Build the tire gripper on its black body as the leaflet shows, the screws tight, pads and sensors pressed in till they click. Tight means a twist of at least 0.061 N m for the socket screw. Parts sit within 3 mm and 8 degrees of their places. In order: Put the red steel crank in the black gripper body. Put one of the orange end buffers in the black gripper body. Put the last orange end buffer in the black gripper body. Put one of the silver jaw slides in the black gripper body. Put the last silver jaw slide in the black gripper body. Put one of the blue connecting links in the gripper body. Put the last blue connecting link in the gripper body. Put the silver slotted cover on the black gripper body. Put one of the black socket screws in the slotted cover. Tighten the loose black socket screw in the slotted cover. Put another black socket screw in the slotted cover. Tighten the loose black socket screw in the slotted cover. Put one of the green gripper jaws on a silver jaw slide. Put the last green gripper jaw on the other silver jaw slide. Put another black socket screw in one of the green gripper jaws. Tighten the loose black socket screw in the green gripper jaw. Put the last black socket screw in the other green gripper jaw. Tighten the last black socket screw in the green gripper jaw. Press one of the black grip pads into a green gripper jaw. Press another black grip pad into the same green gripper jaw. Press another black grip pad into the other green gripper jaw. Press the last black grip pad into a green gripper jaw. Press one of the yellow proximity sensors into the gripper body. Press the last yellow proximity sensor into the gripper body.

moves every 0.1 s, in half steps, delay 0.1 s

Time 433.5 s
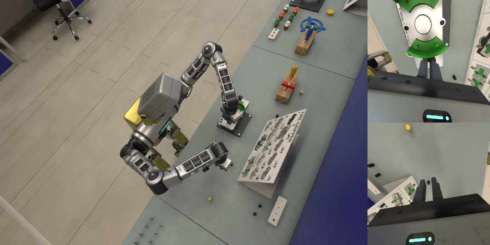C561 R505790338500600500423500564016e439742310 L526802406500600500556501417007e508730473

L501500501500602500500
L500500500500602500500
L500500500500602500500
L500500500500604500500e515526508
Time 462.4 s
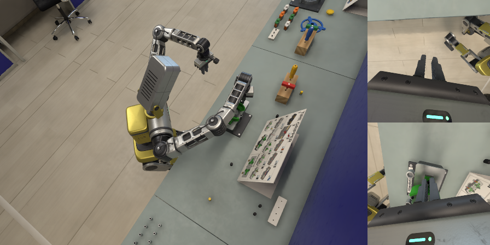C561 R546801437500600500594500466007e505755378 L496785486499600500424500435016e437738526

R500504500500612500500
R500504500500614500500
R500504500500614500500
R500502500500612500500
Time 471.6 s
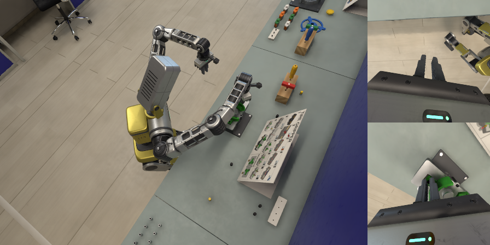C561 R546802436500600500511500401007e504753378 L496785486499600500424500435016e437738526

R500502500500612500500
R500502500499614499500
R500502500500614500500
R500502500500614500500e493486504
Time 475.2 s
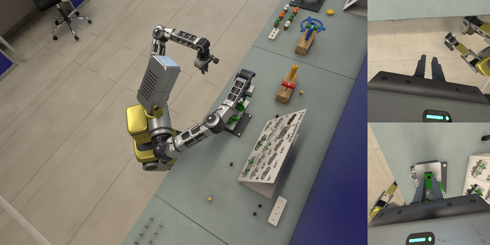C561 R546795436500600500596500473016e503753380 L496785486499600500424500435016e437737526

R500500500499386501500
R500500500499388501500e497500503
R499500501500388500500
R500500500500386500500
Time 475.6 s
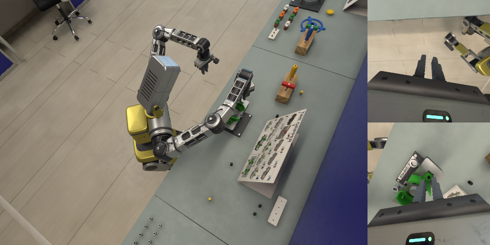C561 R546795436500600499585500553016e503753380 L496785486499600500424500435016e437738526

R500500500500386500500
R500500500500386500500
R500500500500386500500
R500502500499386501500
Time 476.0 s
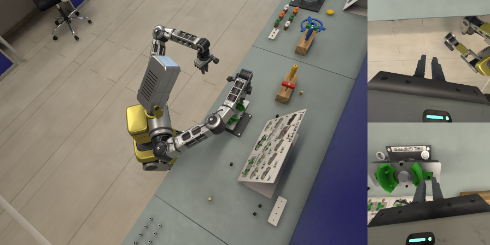C561 R546795436501600500517500599016e504754379 L496785486499600500424500435016e437738526

R500500500499388501500
R500500500500388500500
R500500500500412500500
R500500500500456500500
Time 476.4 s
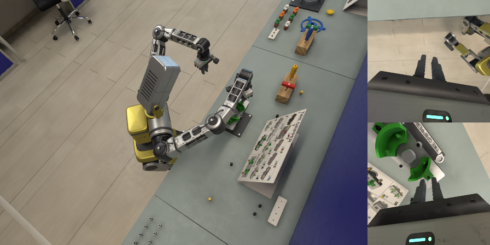C561 R546795436500600500440500580016e504756380 L496785486499600500424500435016e437738526

R500512500500488500500
R500536500
R500542500
R500526500
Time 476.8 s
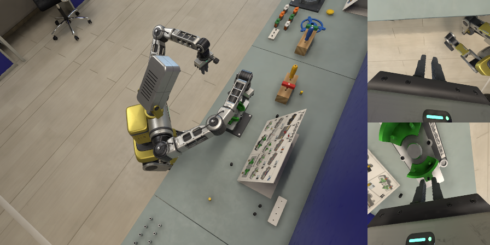C561 R546800436500600500431500573016e506758378 L496785486499600500424500435016e437738526

R500508500
hold
hold
R500500500500500500484
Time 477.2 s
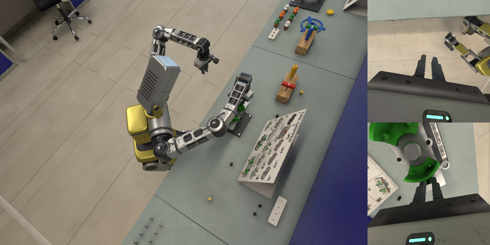C561 R546802436500600500432500573016e506759378 L496785486499600500424500435016e437738526

hold
hold
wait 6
R499500501
hold
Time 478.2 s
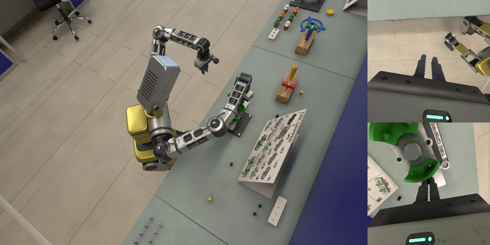C561 R546802436500600500432500573007e506759378 L496785486499600500424500435016e437738526

hold
R500500500500546500500
R500500500500592500500
R500500500500612500500
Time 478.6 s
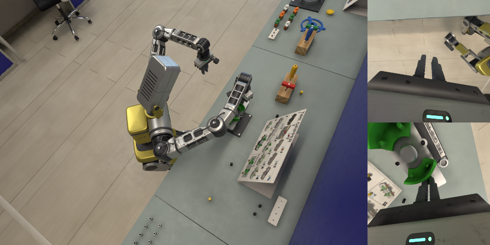C561 R546802437500600500459500591007e506758378 L496785486499600500424500435016e437738526

R500500500500612500500
R500500500500614500500e496488501
R500500500500614500500
R499500499500614500500
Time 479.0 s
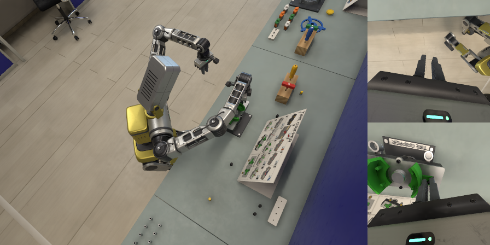C561 R546802437500600500540500592007e505757378 L496785486499600500424500435016e437738526

R499502499500612500500
R500502500500612500500
R500502500500614500500
R500502500500614500500
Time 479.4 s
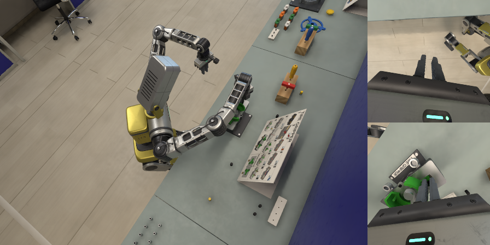C561 R546802437500600500595500532007e505756378 L496785486499600500424500435016e437738526

R500502500500614500500
R500502500500614500500
R500502500500614500500
R500502500500612500500
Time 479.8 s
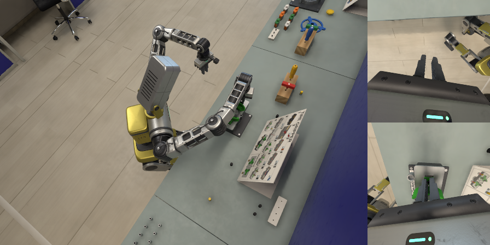C561 R546802437500600500587500451007e504755378 L496785486499600500424500435016e437738526

R499502499500612500500
R499502499500614500500
R500502500500614500500e494486503
R499502501500614500500
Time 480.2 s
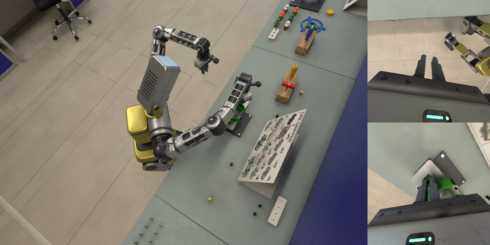C561 R546802436500600500522500402007e504753378 L496785486499600500424500435016e437738526

R499502501500614500500
R499502501500612500500
R499502501500612500500
R499502501500612500500
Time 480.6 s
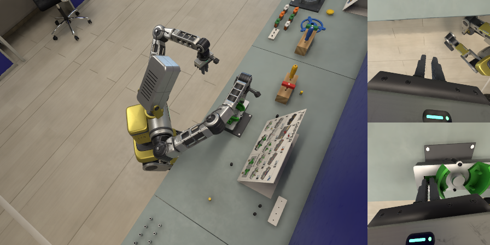C561 R546802436500600500442500418007e503751379 L496785486499600500424500435016e437737526

R499502501500614500500
R499502501500614500500
R499502501501612499500
R500502503501612499500
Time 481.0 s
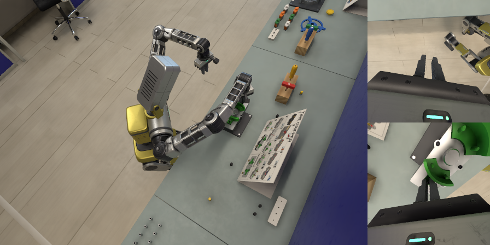C561 R546802436501600500401501488007e502749379 L496785486499600500424500435016e437737526

R501502501500606500500
R501502501500568500500
hold
hold
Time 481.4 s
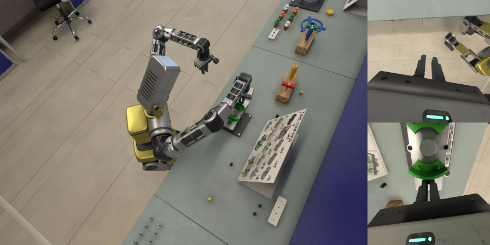C561 R546802436500600499408501538007e501748380 L496785486499600500424500435016e437737526

hold
R501502501500500500514
R501502501500500500509
hold
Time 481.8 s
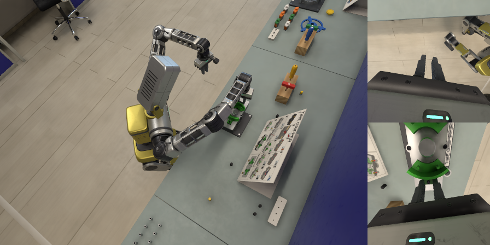C561 R546802437500600499408500538016e501748380 L496785486499600500424500435016e437738526

hold
R500484500
R500460500
R500454500500474500500
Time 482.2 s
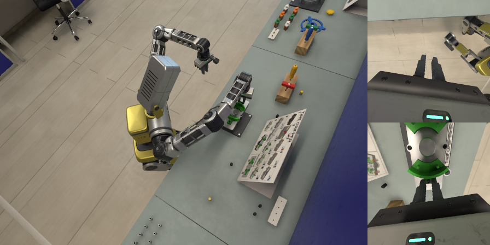C561 R546798437500600499408501538016e501747381 L496785486499600500424500435016e437737526

R500476500500430500500
R500496500500398500500
R500502500500388500500
R499500499499388501500
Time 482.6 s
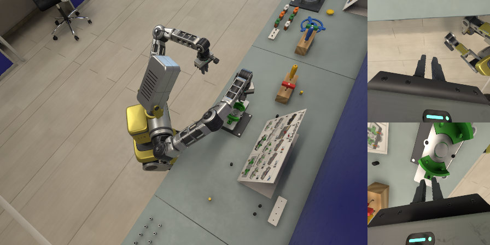C561 R546795437501600500403501475016e501748380 L496785486499600500424500435016e437737526

R499500499499386501500
R500500500500386500500
R500500500500386500500
R500500500500388500500
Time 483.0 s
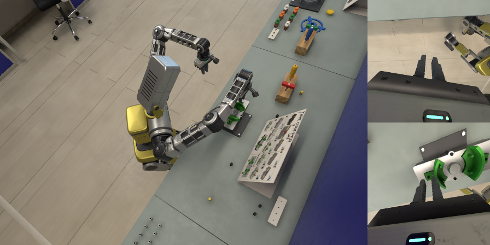C561 R546795436500600500454500411016e502749380 L496785486499600500424500435016e437737526

R501500501500388500500e499502501
R500500500500386500500
R500500500500386500500
R501500499500386500500
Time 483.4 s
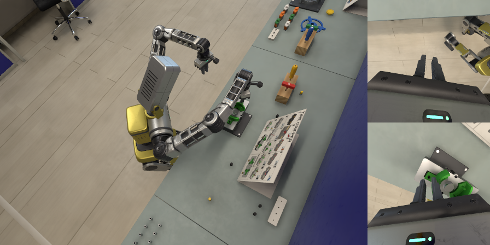C561 R546795436500600500535500406016e502750380 L496785486499600500424500435016e437738526

R500500500500386500500
R500500500500386500500
R500502500499388501500
R500500500499388501500
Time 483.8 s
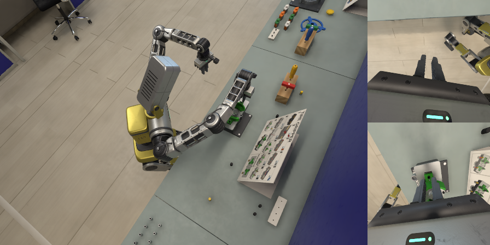C561 R546795436500600500593500463016e503752380 L496785486499600500424500435016e437738526

R500500503500386500500
R500500500500386500500
R500500500500386500500
R500500500500386500500
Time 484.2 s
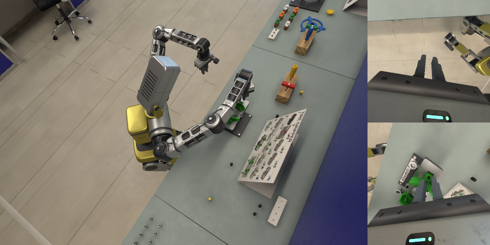C561 R546795437500600500589500545016e503754380 L496785486499600500424500435016e437738526

R500500500500386500500
R500500500500388500500
R500500500500388500500
R500500500499386501500
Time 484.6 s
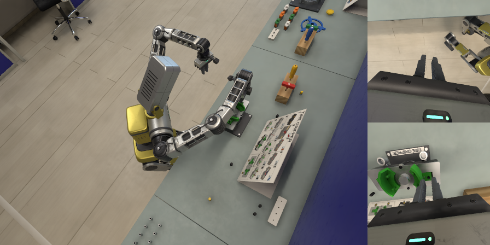C561 R546795437500600500527500596016e504755379 L496785486499600500424500435016e437738526

R500500500499386501500
R500502500500386500500
R500500500500386500500
R500500500500412500500
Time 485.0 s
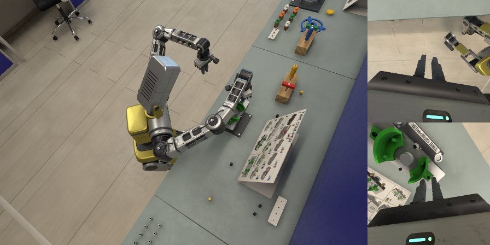C561 R546795436500600500446500584016e504756380 L496785486499600500424500435016e437738526

R499500501500456500500
R500512500
R500534500e506508489
R500542500
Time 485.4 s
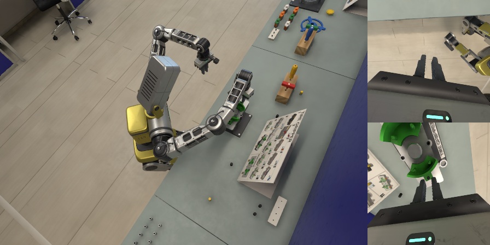C561 R546799437500600500431500572016e505757379 L496785486499600500424500435016e437738526

R501528499
R501510499
hold
hold
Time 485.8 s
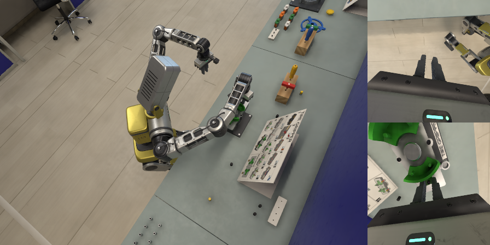C561 R546802436500600500431500572016e506758378 L496785486499600500424500435016e437738526

R500500500500500500484
hold
hold
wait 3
R500500500500546500500
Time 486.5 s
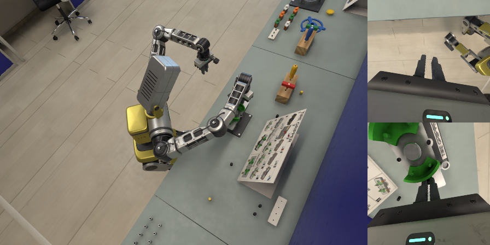C561 R546802436500600500431500572007e506758378 L496785486499600500424500435016e437738526

R500500500500594500500
R500500500500612500500
R500500500500612500500
R500500500500614500500
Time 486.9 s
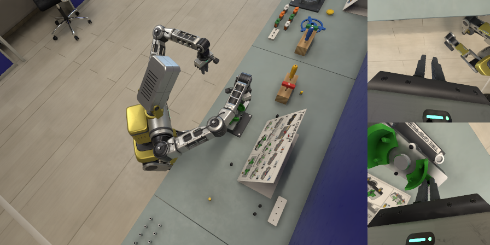C561 R546802436500600500488500599007e505758378 L496785486499600500424500435016e437738526

R500500500500614500500
R500500500500614500500
R500500500501614499500
R500500500500614497500
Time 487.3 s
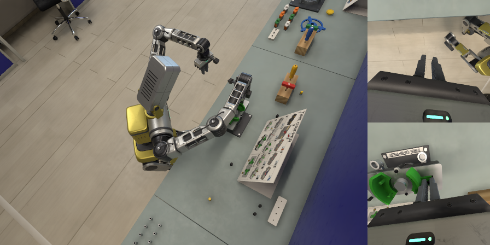C561 R546802436500600500566500575007e505757378 L496785486499600500424500435016e437738526

R500500500500614500500
R499500501500614500500
R499500501500614500500e496490501
R499500501500612500500
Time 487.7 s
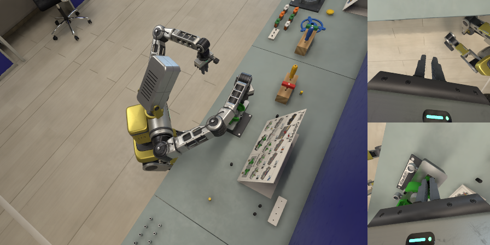C561 R546802436500600500600500500007e505755378 L496785486499600500424500435016e437738526

R500500500500612500500
R500500500501614499500
R500500500501614499500
R500500500500614500500
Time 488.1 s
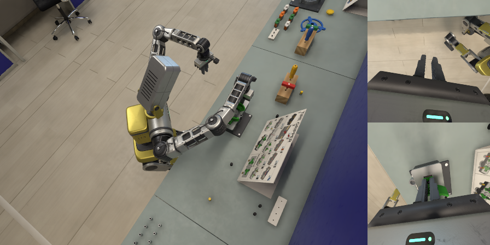C561 R546802436501600500567500426007e504754378 L496785486499600500424500435016e437738526

R500500500500614500500
R500500500500614500500e494486503
R500502500500614500500
R500502500500614500500
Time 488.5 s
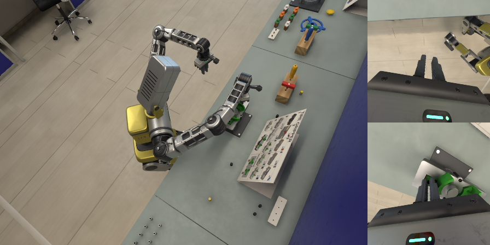C561 R546802436500600500490500401007e503752378 L496785486499600500424500435016e437737526

R500502500500614500500
R500502500500614500500
R500502500500614500500
R500502500500612500500
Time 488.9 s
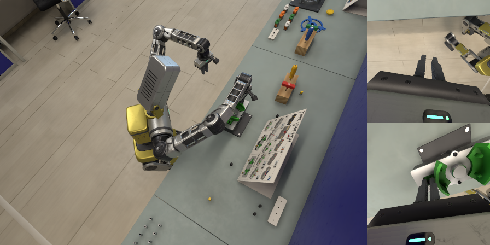C561 R546802436500600500419500441007e503750379 L496785486499600500424500435016e437737527

R500502500500612500500
R500502500500614500500
R500502500500606500500
R500502500500568500500
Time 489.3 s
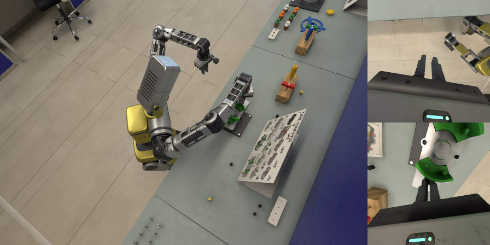C561 R546802436500600500402500520007e502748379 L496785486499600500424500435016e437737527

hold
hold
hold
R500502500500500500515
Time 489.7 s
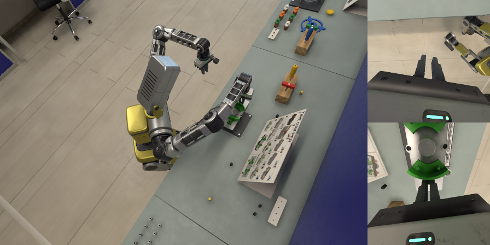C561 R546802436500600500408500539007e502748379 L496785486499600500424500435016e437737527

R500502500500500500509
hold
R500500500
hold
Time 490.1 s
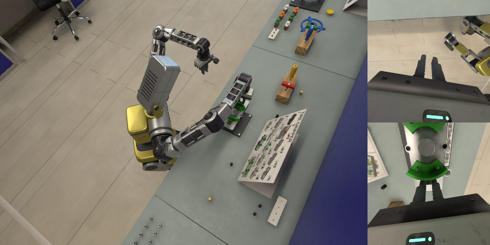C561 R546803437500600500408500540016e502748379 L496785486499600500424500435016e437737527

hold
R500486500
R500460500
R500454500500474500500
R500476500500430500500
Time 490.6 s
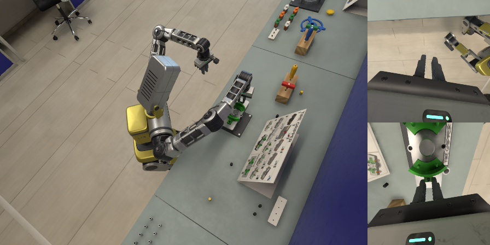C561 R546796436500600500406500533016e500746380 L496785486499600500424500435016e437737526

R500496500500398500500
R500500500499388501500
R500500500499386499500
R500502500500386500500
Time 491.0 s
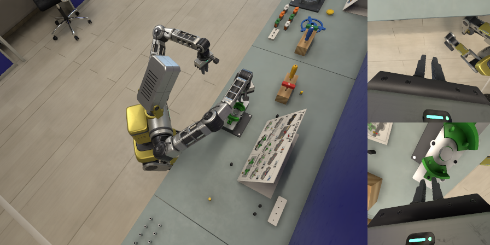C561 R546796437500600500410500456016e501748380 L496785486499600500424500435016e437737526

R500500500500388500500
R500500500500388500500
R500500500500386500500e500502500
R500500500499386501500
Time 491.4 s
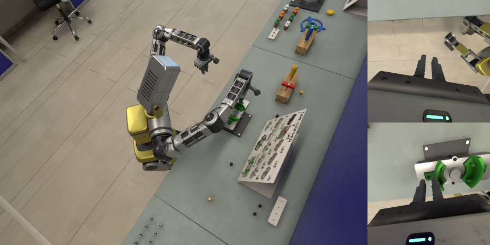C561 R546796436500600500472500404016e502750380 L496785486499600500424500435016e437738526

R500498500499386499500
R500502500500386500500
R501500499500386500500
R500500500500388500500
